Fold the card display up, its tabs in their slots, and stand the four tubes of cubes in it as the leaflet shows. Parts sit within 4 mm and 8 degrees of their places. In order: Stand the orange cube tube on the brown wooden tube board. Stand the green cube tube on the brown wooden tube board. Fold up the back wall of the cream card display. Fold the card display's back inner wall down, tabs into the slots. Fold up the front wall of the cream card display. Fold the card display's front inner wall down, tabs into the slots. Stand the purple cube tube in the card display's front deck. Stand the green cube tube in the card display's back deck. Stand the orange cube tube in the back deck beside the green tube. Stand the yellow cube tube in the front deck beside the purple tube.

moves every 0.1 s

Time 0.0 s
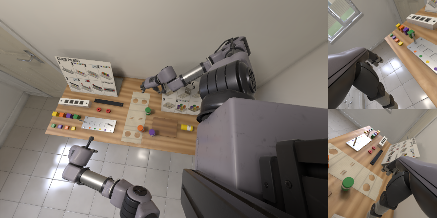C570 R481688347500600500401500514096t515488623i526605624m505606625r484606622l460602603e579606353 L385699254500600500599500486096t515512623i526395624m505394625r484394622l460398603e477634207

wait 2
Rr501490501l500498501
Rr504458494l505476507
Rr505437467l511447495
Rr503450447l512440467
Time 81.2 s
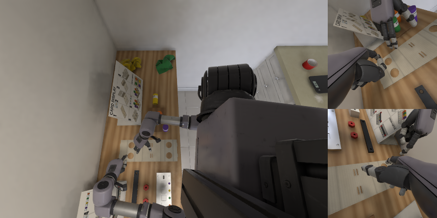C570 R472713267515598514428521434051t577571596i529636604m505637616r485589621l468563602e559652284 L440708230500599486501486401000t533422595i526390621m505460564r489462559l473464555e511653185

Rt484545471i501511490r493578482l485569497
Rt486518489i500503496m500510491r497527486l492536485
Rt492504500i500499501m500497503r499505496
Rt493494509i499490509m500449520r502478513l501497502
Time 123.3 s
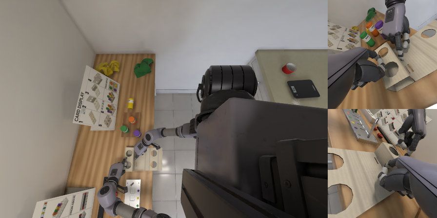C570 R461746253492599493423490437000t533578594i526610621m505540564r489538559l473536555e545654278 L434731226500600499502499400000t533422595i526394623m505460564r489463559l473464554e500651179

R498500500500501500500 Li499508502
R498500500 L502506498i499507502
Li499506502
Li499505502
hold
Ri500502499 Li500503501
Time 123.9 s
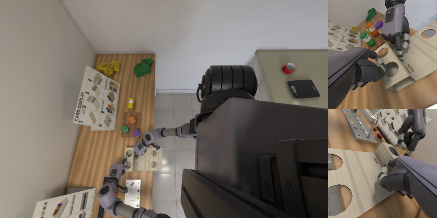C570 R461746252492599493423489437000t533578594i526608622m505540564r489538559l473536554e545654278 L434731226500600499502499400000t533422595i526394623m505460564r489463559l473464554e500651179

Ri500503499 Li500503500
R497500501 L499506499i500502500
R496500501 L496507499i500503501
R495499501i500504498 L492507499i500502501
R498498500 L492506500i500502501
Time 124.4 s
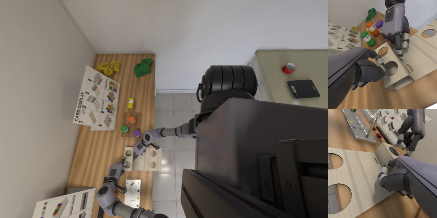C570 R460745253492599493423490437000t533578594i526610622m505540564r489538559l473536554e544654278 L433731226501600499502499400000t533422595i526391622m505460564r489463559l473464554e497650179

R504496500 L495506500
R513494500i500501500 L499504499
R527490499i500498501 L500499498
R539485497501499502500 L498492497
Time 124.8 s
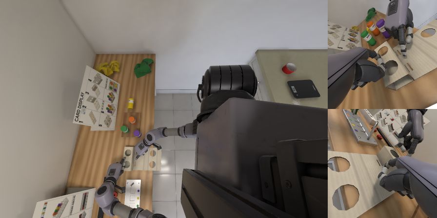C570 R465742253492599493423490437000t533578594i527612621m505540564r489538559l473536554e552653278 L432731226501600498501498400000t533422595i526391622m505460564r489463559l473464554e496650180

R543482498503496506500 L496482496i500503501
R538481501504493509500 L495476497i500498499
R523488502503495506500 L496483499i500496499
Li500497499
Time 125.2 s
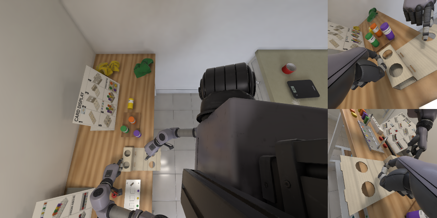C570 R480735253483599497428486432000t533578594i526610621m505540564r489538559l473536554e570648275 L430723225500600497502497400000t533422595i526392622m505460564r489463559l473464554e498650179

R500500500501499501500
hold
R501500500500500500500
hold
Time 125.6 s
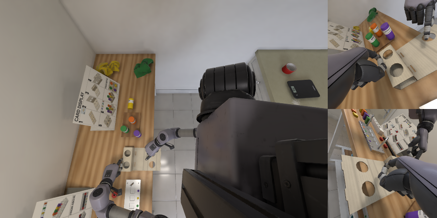C570 R480735253482598498429486431000t533578594i526610621m505540564r489538559l473536554e570648274 L430723225500600496502496400000t533422595i526390622m505460564r489463559l473464554e498650179

hold
R500501500 L500500501
hold
hold
hold
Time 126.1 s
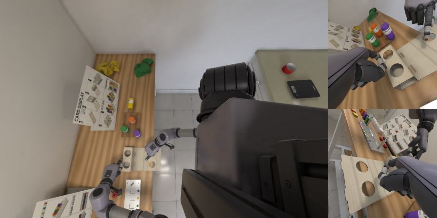C570 R480735253482598498429486431000t533578594i526610621m505540564r489538559l473536554e570648275 L430723225500600496502496400000t533422595i526390622m505460564r489463559l473464554e498650179

R520503502502497504500 L518499500496499500500
R539507505505493509500 L537498500492497500500
R552509505506492511500 L552499500490496499500
R548508504506492511500 L549498499491496499500
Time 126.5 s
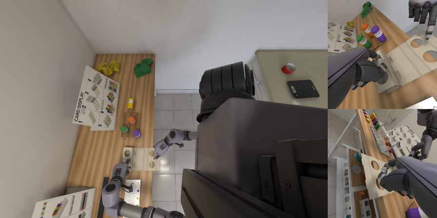C570 R496737255470595501438482424000t533578594i526610621m505540564r489538559l473536554e579643272 L446722224501599485506485401000t533422595i526390622m505460564r489463559l473464554e513654180

R539511503506493510500 L543502499493497499500
R533517503505494509500 L543508500495499499500
R519525501 L542514501
R506529498 L540519501499500500500
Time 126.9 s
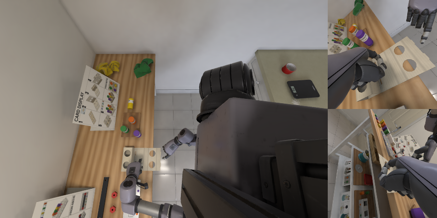C570 R507746255461592504445480419000t533578594i526610621m505540564r489538559l473536554e582641270 L464727224502598480508479402000t533422595i526390622m505460564r489463559l473464554e531654183

R499520498501500500500 L535525500
L528527500
L519530500
L508529499
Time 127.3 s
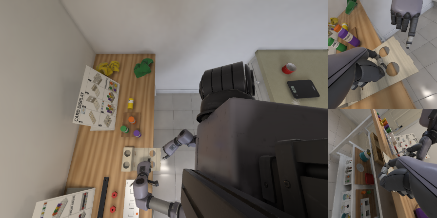C570 R507749255461592504445480419000t533578594i526610621m505540564r489538559l473536554e579643270 L475739224502598479508479403000t533422595i526390622m505460564r489463559l473464554e539653183

L501521497
L501512495
L502508495
R500500500 Li500501500
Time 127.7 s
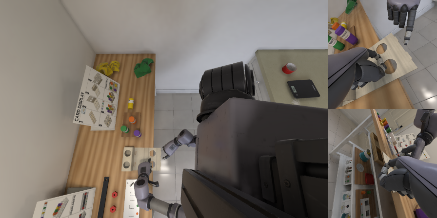C570 R507749255461592504445480419000t533578594i526610621m505540564r489538559l473536554e579643270 L475743223502598482508482402000t533422595i527388621m505460564r489463559l473464554e537653181

hold
Li500503501
R500500500
R497503500
R494505500 Li500504502
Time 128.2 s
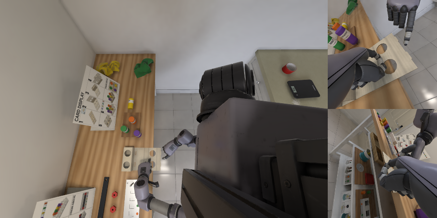C570 R506750255461592504445480419000t533578594i526610621m505540564r489538559l473536554e578643270 L475743223502598482508482402000t533422595i527388620m505460564r489463559l473464554e537653181

R493503500
R494499499
R495494500 Li500505502
R497491500
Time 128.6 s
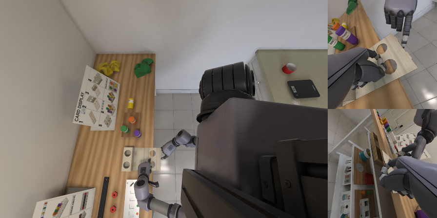C570 R504750254461592504445481419000t533578594i526609622m505540564r489538559l473536554e577644270 L475742223502598483508483402000t533422595i527388621m505460564r489463559l473464554e537653181

R496489501
R494488501 Li499505502
R492488501500501500500i500503499 Li499506502
R489488501499501499500i500504499
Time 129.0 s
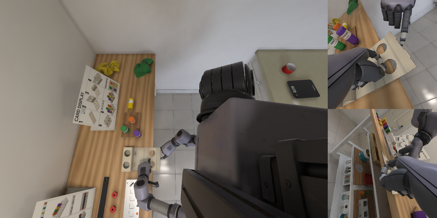C570 R503746254462592505446482418000t533578594i526606622m505540564r489538559l473536554e579642270 L475742223502599483508483402000t533422595i527388621m505460564r489463559l473464554e537653181

R485491500499501496500i501506498
R482495500499501493500
R480496500499502491500 Li499506502
R483496500499502489500i501507497
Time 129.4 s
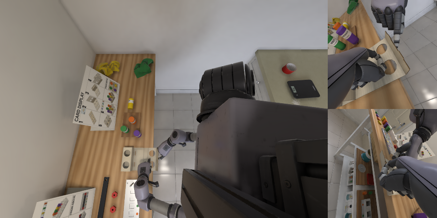C570 R498744254471596504445487418000t533578594i526608622m505540564r489538559l473536554e578644273 L475742223501598483509483402000t533422595i527389621m505460564r489463559l473464554e537653181

R484497501499502487500 Li499507502
R484499501500502487500i501507497
R483500503500502487500
R485502503500502486500 Li499507503
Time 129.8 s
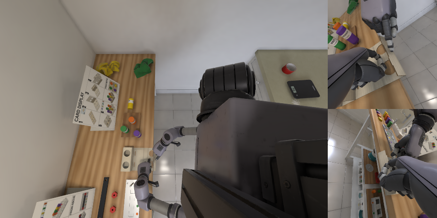C570 R494743254490599504444498417000t533578594i526610621m505540564r489538559l473536554e572647278 L474742223501598483509482402000t533422595i527389621m505460564r489463559l473464554e537653181

R487504503500503486500
R489506503501503487500
R495508502501502491500
R500508502
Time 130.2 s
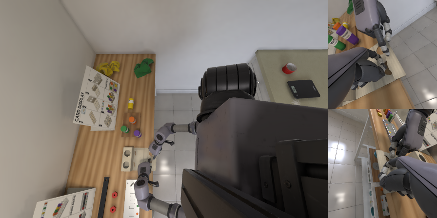C570 R491745255507600503443507418000t533578594i527617618m505540564r489538559l473536554e564651281 L474742223501598483509483402000t533422595i526390621m505460564r489463559l473464554e537653181

R500508501i500499500
R500506500503501500500i500498501
R503498498503501503500i500496502
R506490496503502507500i500495503
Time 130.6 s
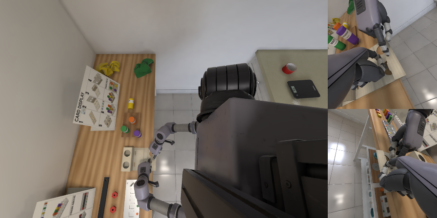C570 R491744256504600502443504418000t533578594i527617618m505540564r489538559l473536554e565650281 L474742223502598483509483402000t533422595i526390621m505460564r489463559l473464554e537653181

R512489496503501510500i500495503
R517494498502500512500i499494503 Li499507502
R519503499501500513500i499494503
R519510499500501513500i500497501 L503504498496501499500
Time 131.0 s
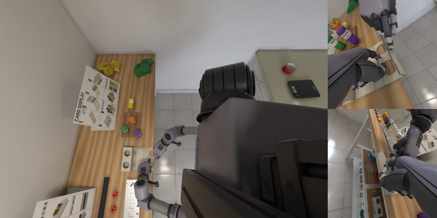C570 R496742255487599503443495418000t533578594i526610622m505540564r489538559l473536554e576646277 L474742223502598483509483402000t533422595i526390621m505460564r489463559l473464554e537653181

R514517498501501512500i500500499 L497495500496501496500
R509521498501500511500 L489486503496501492500
R504515499501500507500 L478486505498500488500i500501500
Ri500501500 L476495505499500485500i500495498
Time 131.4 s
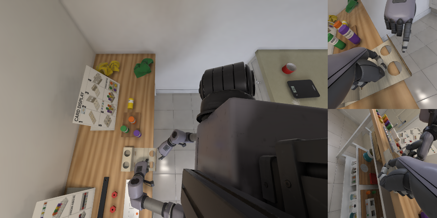C570 R500748254472596503444487419000t533578594i526609621m505540564r489538559l473536554e575645272 L471738224512597480506479402000t533422595i526396623m505460564r489463559l473464554e530654183

L480505502499500487500i501494498
L488511500499500492500
R501501500 L495514498500500496500
L498512497
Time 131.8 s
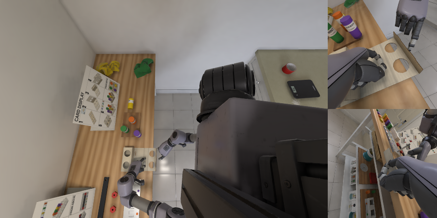C570 R500749254472596504443487419000t533578594i526610621m505540564r489538559l473536554e575645272 L465742225526594479503478403000t533422595i526390621m505460564r489463559l473464554e514653183

L500508497
hold
hold
hold
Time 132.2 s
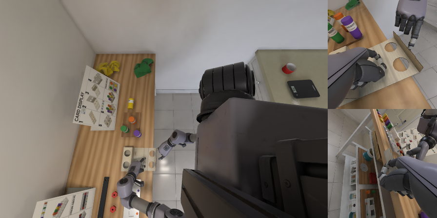C570 R500749254472596504443487419000t533578594i526610621m505540564r489538559l473536554e575645272 L465743224526595482502481402000t533422595i527389621m505460564r489463559l473464554e513653182

R492500499500501500500
R485499498 Li500502501
R487494498
R495489500
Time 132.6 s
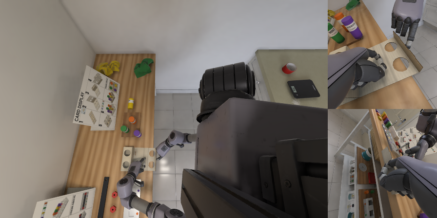C570 R496748253472596504443487419000t533578594i526609622m505540564r489538559l473536554e573646272 L465743224526595483502481402000t533422595i527389621m505460564r489463559l473464554e513653182

R497485500 L502505499
R496483500500501500500i500502499 Li500503502
R494482500500501499500i500503499
R490482500500501498500
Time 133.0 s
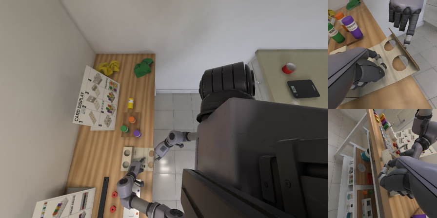C570 R495741253473596505443488419000t533578594i526607622m505540564r489538559l473536554e577644272 L465743224526595483503481402000t533422595i527389621m505460564r489463559l473464554e513653182

R487483500499500497500i501505498 Li500502501
R485484500499500497500 Li500501500
R483486501499501496500i501506498
R483488501500501495500i501506498
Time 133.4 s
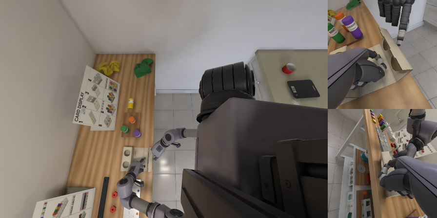C570 R489735253478597505443491419000t533578594i526609622m505540564r489538559l473536554e576645274 L465743224526595483503481402000t533422595i527389621m505460564r489463559l473464554e513653182

R483490502500501495500 Li500503501
R487493502499501496500 Li500504501
R505502502
R525511501 L503505499
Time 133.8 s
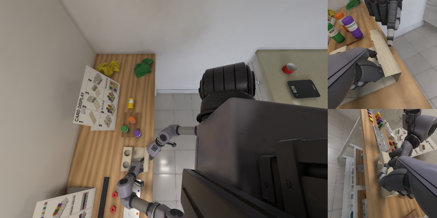C570 R486733254484599505442494419000t533578594i527612621m505540564r489538559l473536554e574646276 L465743224526595483503481402000t533422595i527389621m505460564r489463559l473464554e513653182

R535518500i500502499 L508506498i500504502
R534520500i500501499 L515506498
R530514500i500498501 L523507499i499505502
R528506500501500499500i500496501 L529507499
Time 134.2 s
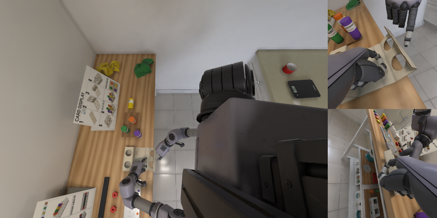C570 R500740254484599504441493419000t533578594i527613620m505540564r489538559l473536554e580643275 L468743225525595483504481402000t533422595i527388621m505460564r489463559l473464554e517654182

R526500499i500497501 L530506498
R524499498 L529505498i499507502
R516500498 L520505498i499508503
L507503498i499508503
